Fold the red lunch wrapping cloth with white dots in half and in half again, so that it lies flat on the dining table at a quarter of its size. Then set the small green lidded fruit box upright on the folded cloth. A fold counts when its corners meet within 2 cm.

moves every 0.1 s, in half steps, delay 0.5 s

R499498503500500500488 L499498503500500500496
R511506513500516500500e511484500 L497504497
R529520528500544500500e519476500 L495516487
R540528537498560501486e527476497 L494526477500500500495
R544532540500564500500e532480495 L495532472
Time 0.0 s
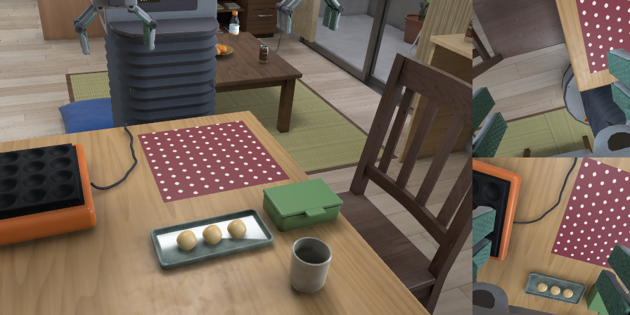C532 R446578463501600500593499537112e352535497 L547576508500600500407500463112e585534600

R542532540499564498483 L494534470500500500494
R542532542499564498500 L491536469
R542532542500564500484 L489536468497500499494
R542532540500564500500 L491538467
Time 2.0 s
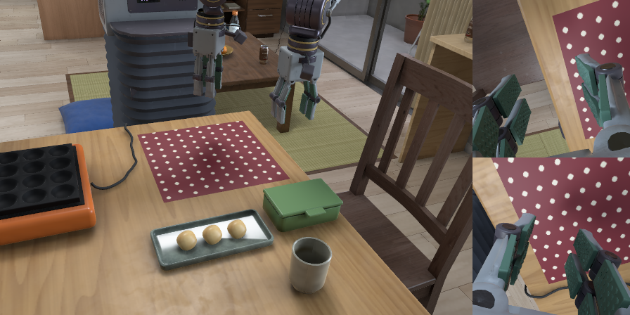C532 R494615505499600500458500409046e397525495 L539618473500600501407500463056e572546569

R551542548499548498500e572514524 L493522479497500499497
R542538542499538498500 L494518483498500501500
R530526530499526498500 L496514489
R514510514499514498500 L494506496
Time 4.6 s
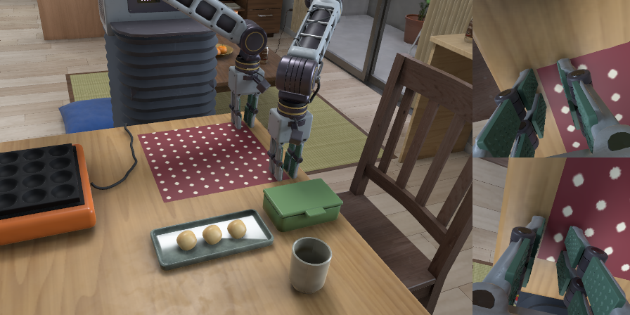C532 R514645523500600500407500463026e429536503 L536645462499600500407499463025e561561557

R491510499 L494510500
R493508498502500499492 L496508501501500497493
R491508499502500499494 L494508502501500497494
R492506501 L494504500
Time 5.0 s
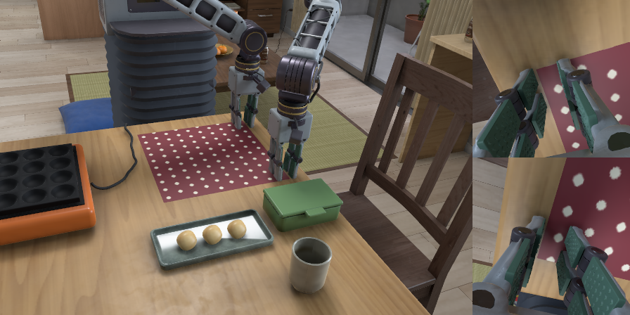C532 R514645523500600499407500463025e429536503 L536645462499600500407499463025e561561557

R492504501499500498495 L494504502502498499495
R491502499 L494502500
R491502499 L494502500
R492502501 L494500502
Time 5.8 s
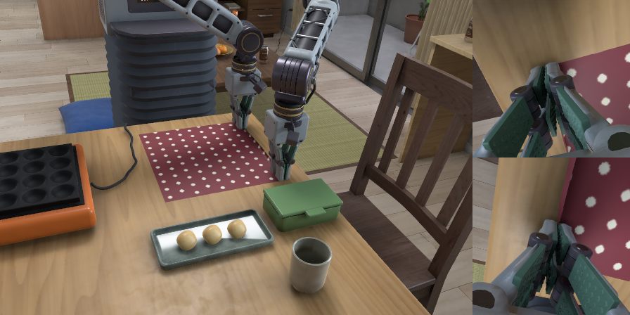C532 R512645522500600500407500463002e426536502 L534645461500600500407500462002e559561555

R494482500 L494484502
R491462499 L492464501
R486440496 L489442498
R477428495e483484495 L481428494e491468493
R464420487e452462491 L469422490498500501500
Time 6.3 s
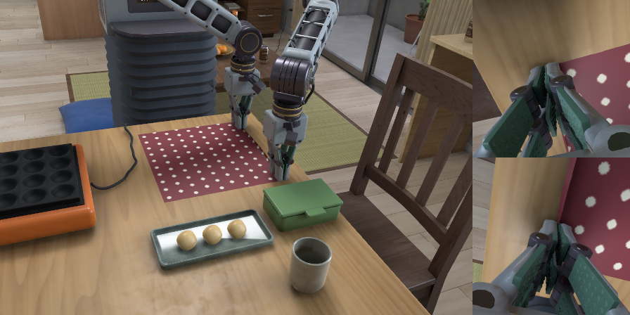C532 R511645522500600500407500463002e426535502 L534645461500600500407500462002e559561555

R447422482 L454420482497502503500
R435430478 L441428478498502507500
R427442473 L429440474496500512500
R419456467 L424452470495498515500
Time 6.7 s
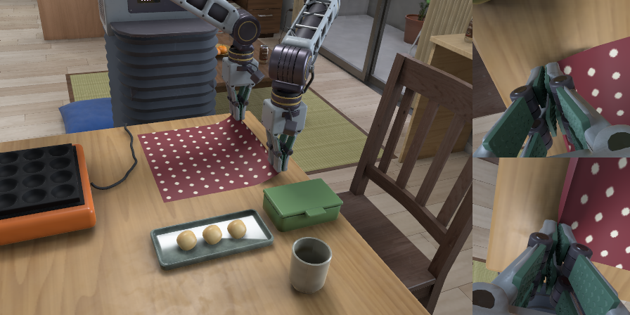C532 R508634521500600500407500463002e420529501 L531635460500600500407500462002e559556555

R414468467 L419464469495500515500e455496469
R410480466 L415478468494500513500
R410492468 L417488468494500513500
R421504473 L424502471494500513500
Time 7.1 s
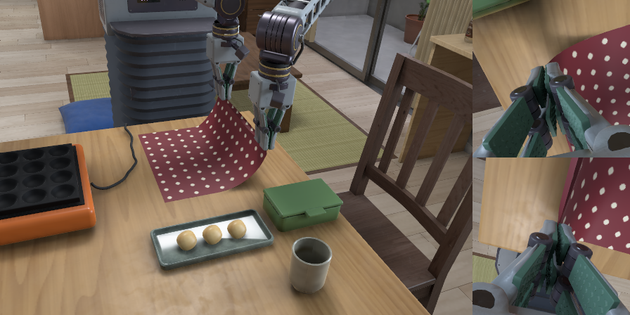C532 R495619515501600499407501463002e404520499 L519619455494600498407494463002e555551552

R434510476 L437510478493500511500
R464506487501500502500 L464508489
hold
hold
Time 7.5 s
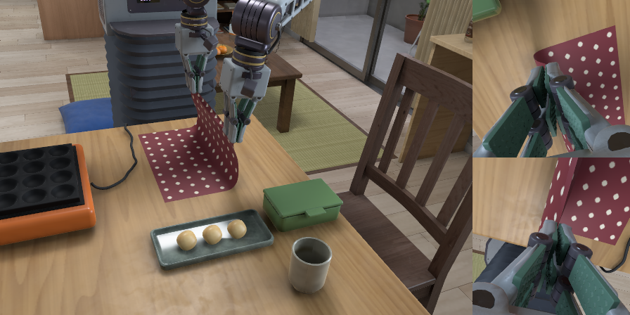C532 R476615508501600500407501463002e383517498 L501614448484599494409483463002e545551546

hold
hold
hold
hold
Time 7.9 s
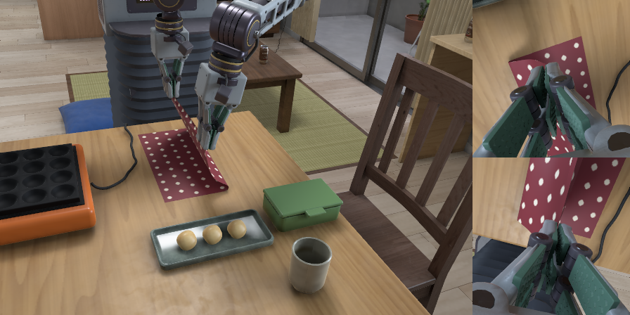C532 R467616504500600500407500463002e374518498 L492616444480598492409478464002e540554544

L501498504
hold
hold
hold
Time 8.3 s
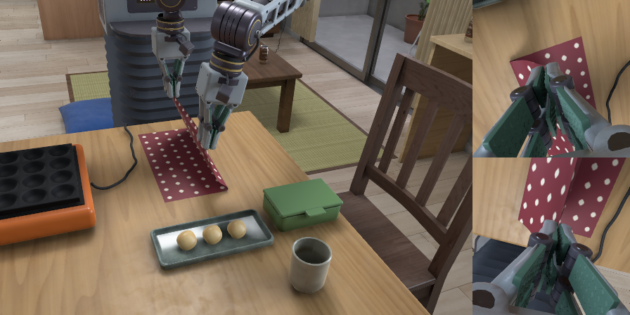C532 R467616504500600500407500463002e374518498 L492616444480598492409478464002e540554544

R501498502
R489504498e496500499 L489504498499500503500
R466514489e475504500 L468514488498500507500
R447528482 L450528484495500510500
R440542479 L442544480493500511500
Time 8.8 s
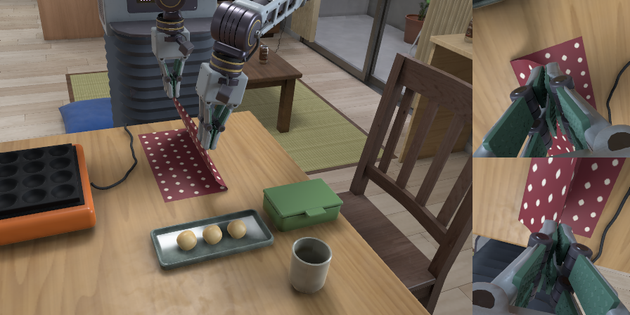C532 R467616504500600500407500463002e374518498 L492616445480598492409478464002e541554544

R442552480e451544492 L447554481493500511500
R449562482e455564486 L454562484495500510500
R461564486e465574485 L466562489
R475560494e483560487 L478558493497500503500
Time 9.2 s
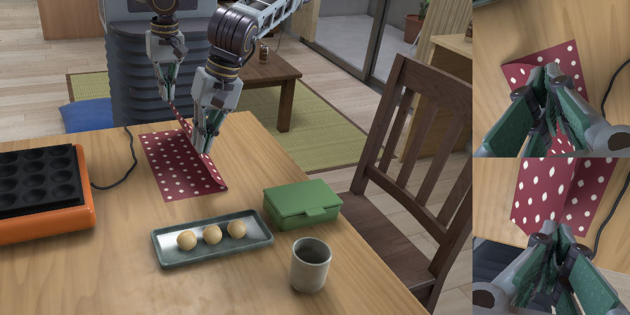C532 R461620502500600500407500463002e369519498 L486620442475596491411473464002e536557542

R487550498e494544489 L489548498
R496538499e497544491 L496536501
R498522501e494536494 L499520503
R499508503 L501506504
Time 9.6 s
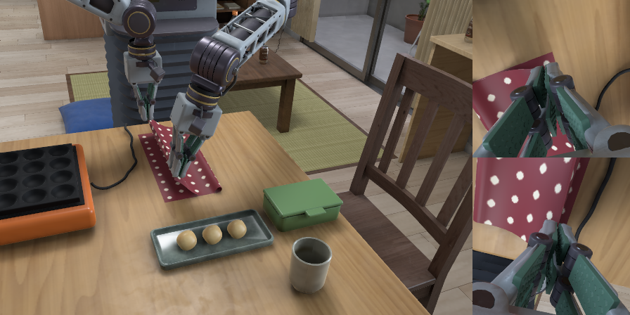C532 R449634497500600500407500463002e359532496 L476634438469594488412467465002e528566539

R501498504500500500514 L501496504500500500514
R501494504 L501490504
R501492502500500500521 L501486504500500500518
R501490502 L501486504
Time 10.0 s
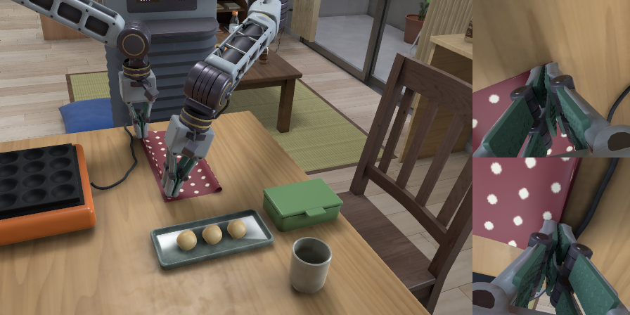C532 R447643496500600500407500463002e357540494 L474643437468594488413466465002e524571539

R501480502 L502478506
R501466502 L505466507
R501448502 L511450507e510474499
R501434502 L512436509e515466501
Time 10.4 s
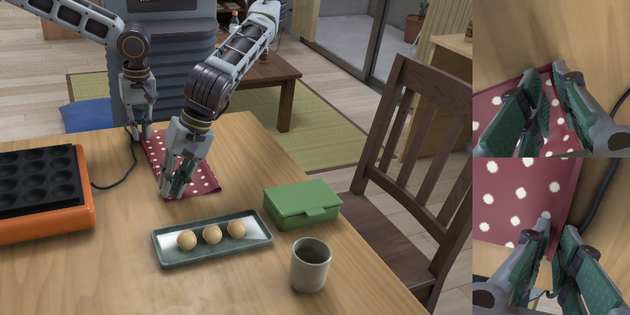C532 R447643496500600500407500463025e356541494 L474642437468594488413466465024e524570539

R501430504 L513434508e513470502
R501436502 L511442507
R503456501 L508460506
R501480502 L504480505
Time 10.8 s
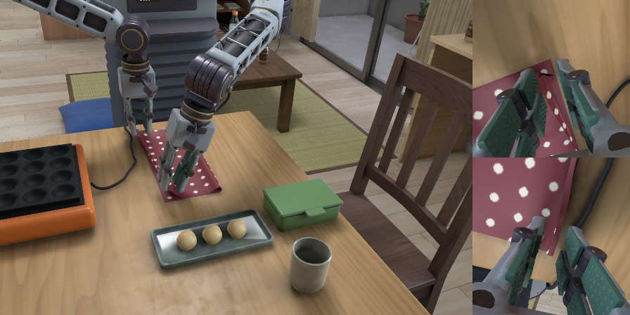C532 R447636496500600500407500463024e354538496 L475635438468594488413466465024e527566539

hold
R501498502
hold
hold
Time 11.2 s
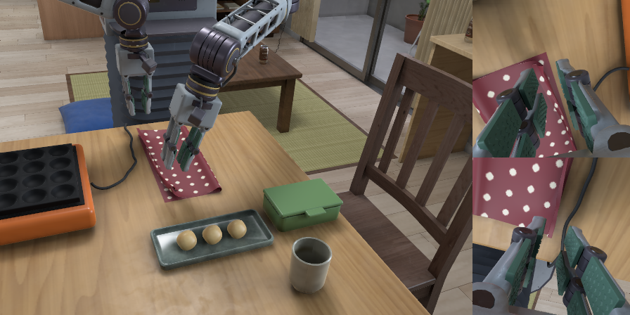C532 R447623496500600500407500463024e351534498 L477624438469594488413466465024e531560540

hold
R503496503 L501496504
hold
hold
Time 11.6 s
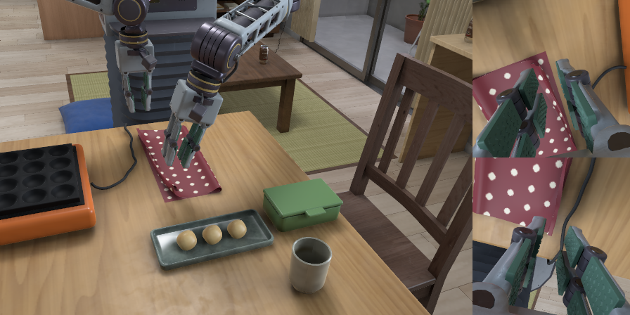C532 R447623496500600500407500463024e351534498 L477623438468594488413466465024e531560540

hold
hold
R517520507498500505490 L508520510504500488489
R534544511495500510476 L516546516508500476476
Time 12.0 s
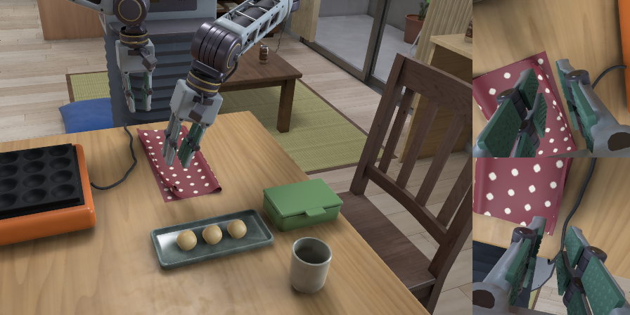C532 R447623496500600500407500463024e351533498 L477623439468594488413466465024e531560540

R542556511496498512500e587508471 L516558516510500473500
R540558511495500510500e585512477 L515556514510500473500
R527558512496500506500e566520483 L510554511506500481500
R513552508497500503500 L505550509503500490500
R505542502 L503540508
R503530501 L499526504
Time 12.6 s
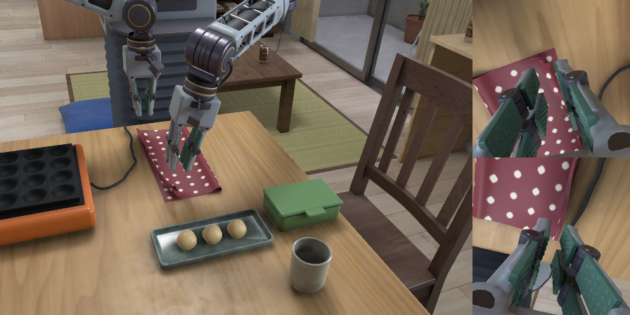C532 R452630498495600498407495463000e364534493 L479630440479597492409478464007e526562539

R501514502 L501514504
hold
hold
hold
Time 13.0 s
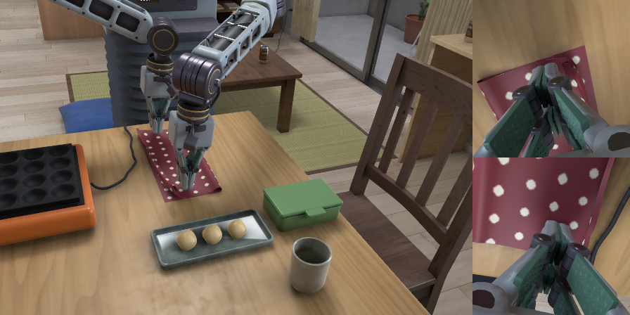C532 R457643499490599496408489463000e375539491 L481643442491599497408490463000e520566538

R499502503
hold
hold
hold
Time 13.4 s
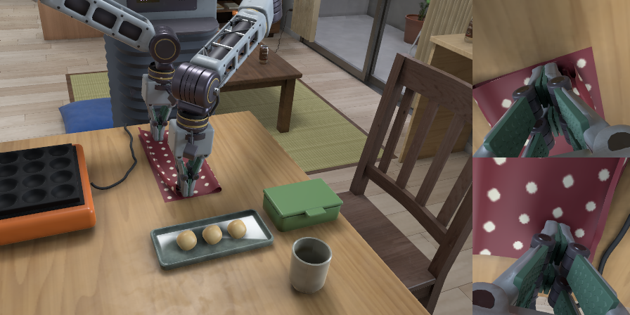C532 R458645499490599496408490463000e375540490 L481645442491600496407490463000e519567538

hold
R499502503502500499510 L499502504501500497510
R496502501501500497518 L499502503502500495526
R496502501501500496500 L497500503502498495500
R497506503502500495517 L499504503502498495532
R496506501 L501506502
R494506502502500499517 L499506503501500497526
R494504502 L501508502
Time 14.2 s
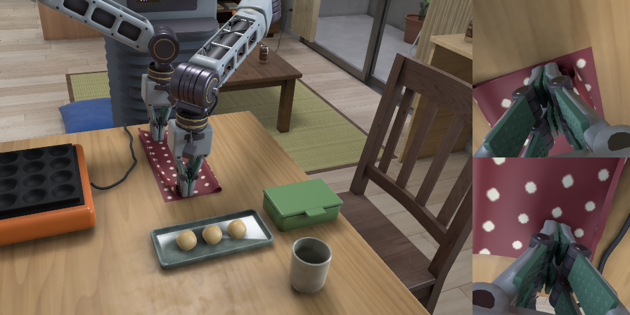C532 R457645499492600496407491463013e374540490 L480645441493600497407492463011e517567537

R496506501500500500514 L499508503500500500525
R496506499 L499508503500500500500
R494506502500498500509 L499510503500500500517
L499508504
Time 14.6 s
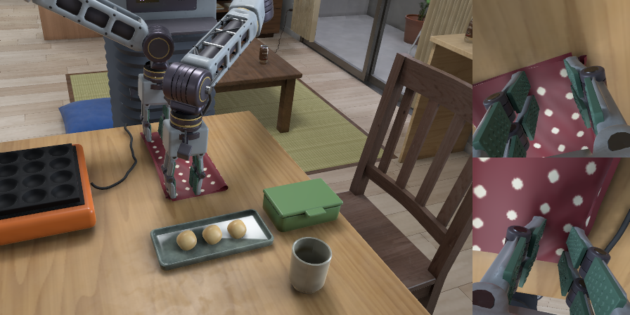C532 R456645498495600498407494463038e371540491 L480645441496600498407495463051e513568537

R496504501 L499508504
hold
hold
hold
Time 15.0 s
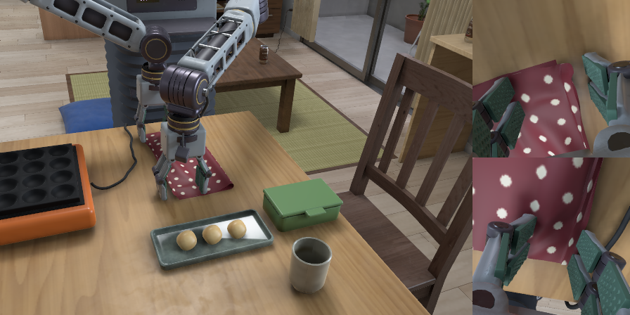C532 R455645498496600498407495463059e369540491 L479646441497600499407496462085e510569536

hold
hold
hold
R499496503 L499496504
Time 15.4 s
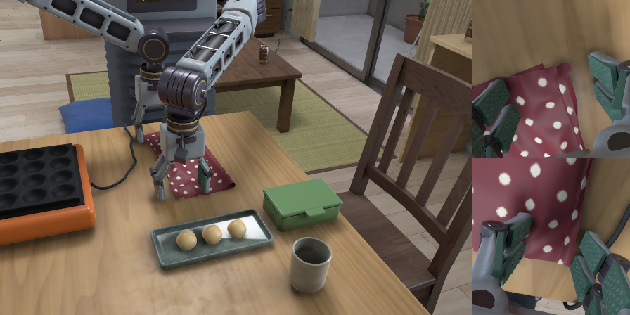C532 R455645498496600498407496463059e369541491 L479646441497600499407497462086e509569536

R499484503501500502493 L499486504499500503493
R499474504 L501474502
R499468504498500501488 L499466504499500503481
R496474501500500500500 L497470503500500500500
R490484497501500497492 L494478502501500497475
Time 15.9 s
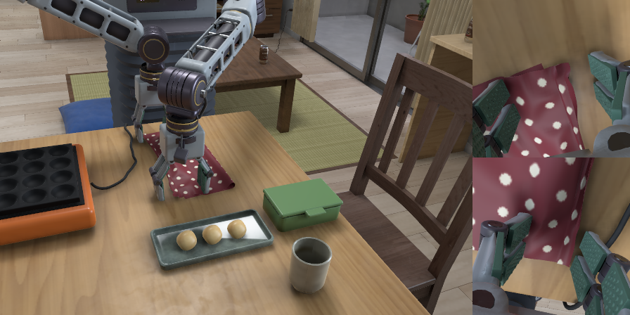C532 R455645498496600498407495463059e368540491 L479646441497600499407497463086e509569536

R488490496502500495500 L488484502
R489490498502500495492 L489486500501500497475
R489490498 L492486501
R489490498501500497500 L492486503501500497500
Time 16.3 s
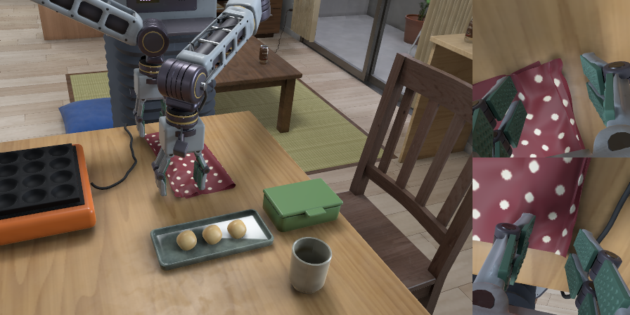C532 R454640498496600498407496463043e366538492 L478641440497600499407497463061e511566536

L497488503
L498494505499500498500
hold
hold
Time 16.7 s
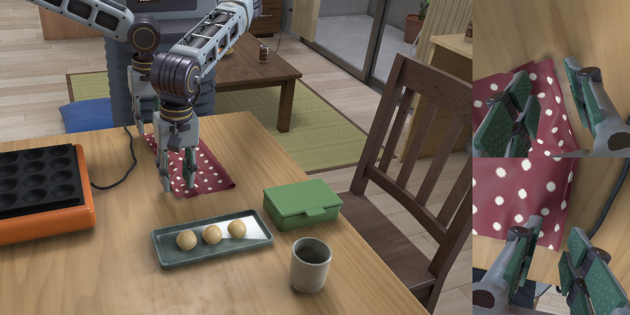C532 R452638497499600500407499463030e360538493 L476638439499600500407499463030e505566536

L501496508
hold
R500506500500500500494 L505506507500500500494
R500524500e509508495 L508524504
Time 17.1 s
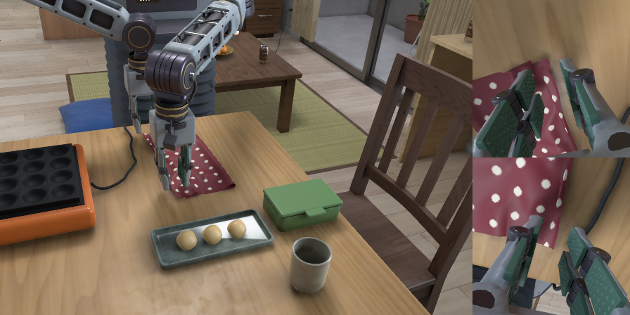C532 R451638496500600500407500463030e359539494 L475637439500600500407500462030e501566536

R500536500e514512493 L506534504
R501532502 L504530505
R499524503 L503522508
R501512504e507508495 L501512510e499510503
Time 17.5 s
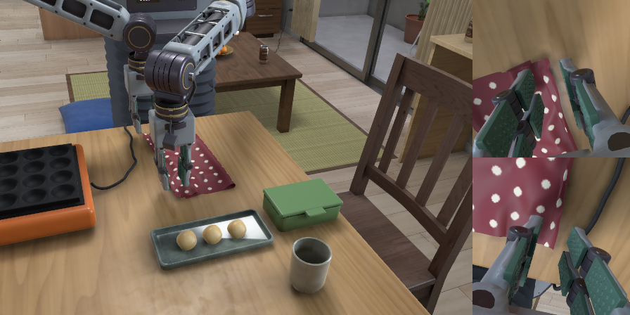C532 R451638496500600500407500463030e359539494 L476638439500600500407500462030e501566536

R499510503 L501508510498500501500e509504501
Le507502502
L503508509
Le501508502
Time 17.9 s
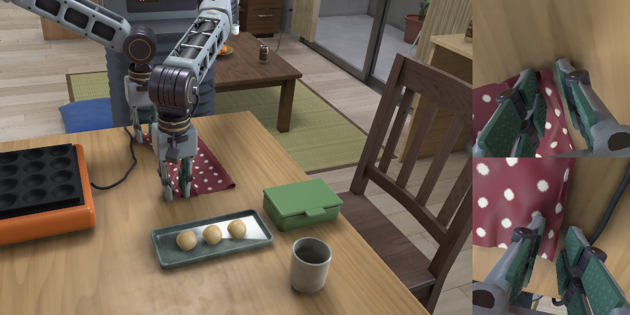C532 R451645496500600500407500463024e361542493 L476645438500600500407500463024e491571537

hold
hold
hold
hold
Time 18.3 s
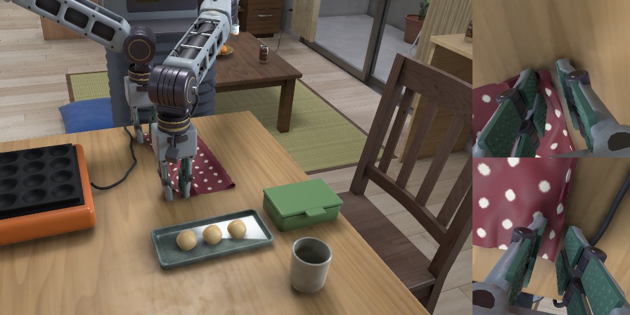C532 R451645496501600500407501462024e361541493 L476645439500600500407500463023e493571537

R501510502499502503493 L505510507501500502494
R503512503499502503487 L505510509501500502488
R505510502 L507510508e519510500
R503510501499500503492 L505508507499500503484e537512496
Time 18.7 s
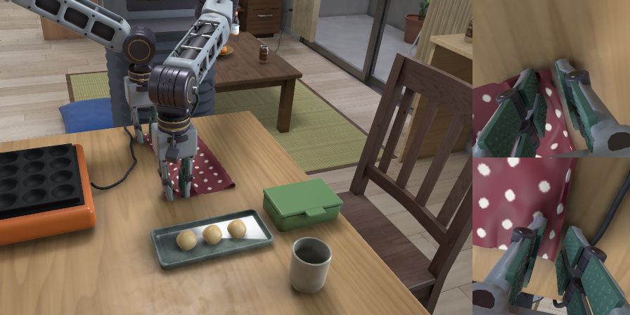C532 R451645496501600500407501462024e361540493 L476645439501600500407500463023e492571537

R503508503499500503494 L507508508e537512498
R503506503 L505506509e531510498
R503504503 L507504508500500500500e518508502
R504504505 L508504510
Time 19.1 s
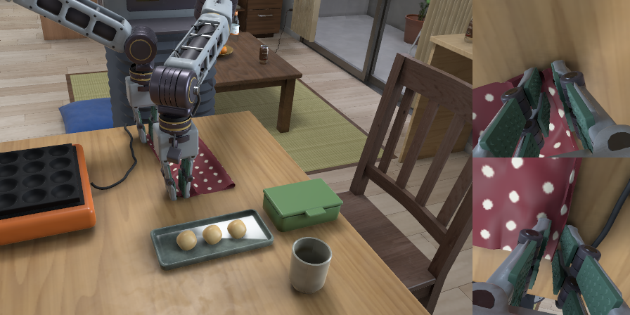C532 R452645497501600500407501463011e362540492 L477645439501600500407501463011e493571537

L508502510
R504502505 L507500508
R504494505 L507494508
R506486504 L507486508
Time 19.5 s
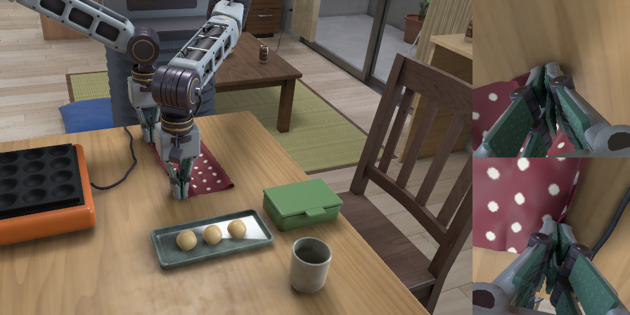C532 R453645497500600500407500463002e363540492 L478645439501600500407500463002e500572537

R510476505 L510474509
R512472509 L513468512
R512472509 L515470512
R513474506 L514474510
